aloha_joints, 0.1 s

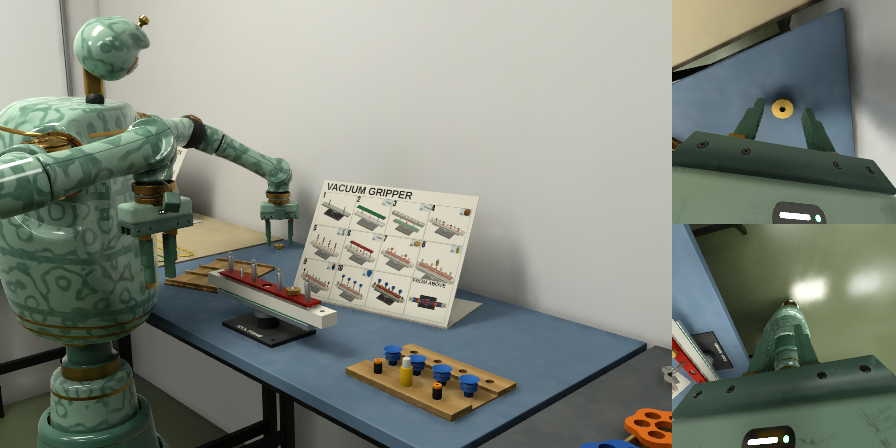R joints 101 87 -82 141 -121 121 -127, 289 -337 231, 0 0 -100, -65 -76 0, 28. L joints 58 89 -82 72 119 -73 -75, 317 665 25, -1 0 -100, 97 24 -1, 52. Torso joints 356. Base. Camera 689 -1479 586, -9 97 -23, 100 9 -1
[1.009, 1.553, -1.427, 1.260, 2.080, -1.270, -1.307, 0.48, 1.768, 1.524, -1.431, 2.467, -2.118, 2.117, -2.208, 0.25, 0.356, 0.000, 0.000, 0.000]

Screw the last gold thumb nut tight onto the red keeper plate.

[0.997, 1.547, -1.434, 1.251, 2.078, -1.247, -1.320, 0.48, 1.768, 1.524, -1.431, 2.467, -2.119, 2.117, -2.208, 0.25, 0.356, 0.000, 0.000, 0.000]
